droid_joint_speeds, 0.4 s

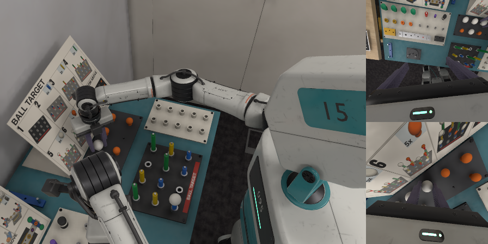R joints 76 39 -76 51 -101 86 -108, 596 -381 884, 0 0 -100, -88 -48 0, 36. L joints 121 14 -90 70 116 -107 60, 470 59 1216, 0 0 -100, 0 -100 0, 128. Torso joints 400. Camera 374 313 1949, -7 -60 -80, -100 4 6

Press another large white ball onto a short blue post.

[0.14, 0.17, 0.04, 0.33, 0.04, 0.22, 0.15, 0.79, 0.00, 0.00, 0.00, 0.00, 0.00, 0.00, 0.00, 0.00, 0.000]
